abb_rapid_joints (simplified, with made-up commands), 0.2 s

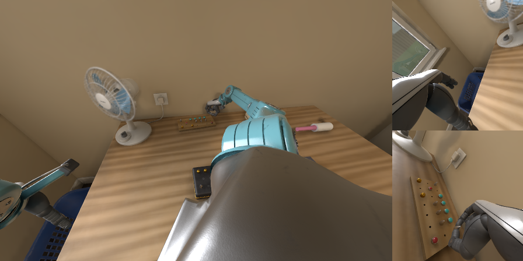R joints -21 64 44 53 92 -51 -42, 302 -780 59, 5 -2 -100, 93 -35 6, 1, tips 18 35 106, 19 57 108, 6 44 63. L joints 79 2 -66 107 33 -115 78, 471 -43 225, 0 0 -100, -100 0 0, 96, tips 15 12 123, 21 -106 124, 4 -106 125. Torso joints 251. Base. Head -68 42. Camera 123 -77 563, 28 -69 -67, -93 -38 0
T_ROB_R: MoveAbsJ [-21.3,63.5,43.7,53.2,91.9,-50.7,-41.6], v10, fine, tool0;
T_ROB_R: g_MoveTo 1.0;
T_ROB_R: Set_thumb [18.1,34.6,105.8];
T_ROB_R: Set_index [18.8,56.7,108.0];
T_ROB_R: Set_middle [6.2,44.4,62.6];
T_ROB_L: MoveAbsJ [79.0,2.2,-66.3,107.0,33.5,-115.2,78.1], v10, fine, tool0;
T_ROB_L: g_MoveTo 96.0;
T_ROB_L: Set_thumb [15.2,12.0,123.1];
T_ROB_L: Set_index [21.2,-105.6,124.2];
T_ROB_L: Set_middle [4.1,-106.2,125.3];
Set_torso [251.4];
Set_base [0.0,0.0,0.0];
Set_head [-67.8,41.8];

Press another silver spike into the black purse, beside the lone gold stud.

T_ROB_R: MoveAbsJ [-27.3,62.1,53.6,58.3,94.2,-59.0,-48.5], v200, fine, tool0;
T_ROB_R: g_MoveTo 0.6;
T_ROB_R: Set_thumb [18.8,39.1,103.3];
T_ROB_R: Set_index [19.7,51.1,105.3];
T_ROB_R: Set_middle [6.3,44.4,62.5];
T_ROB_L: MoveAbsJ [79.0,2.2,-66.3,107.1,33.5,-115.2,78.1], v10, fine, tool0;
Set_base [0.0,0.3,0.0];
Set_head [-67.6,41.9];
